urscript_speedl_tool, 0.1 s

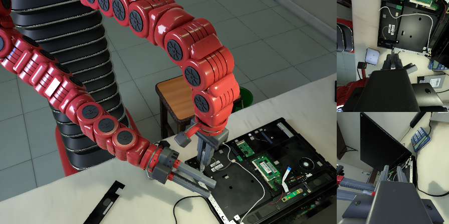R 91 652 326, 88 16 -44, -31 91 -29, 24. L 86 639 401, -1 100 0, 70 1 -72, 10. Camera 763, -1 75 66, 100 1 0

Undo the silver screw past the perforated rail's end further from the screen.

speedl(in_tool([-0.001, -0.001, 0.001, 0.00, 0.00, 0.00]), a=5) # right
rq_move(179) # right
speedl(in_tool([0.010, -0.006, 0.006, 0.03, -0.04, 1.86]), a=5) # left
rq_move(255) # left
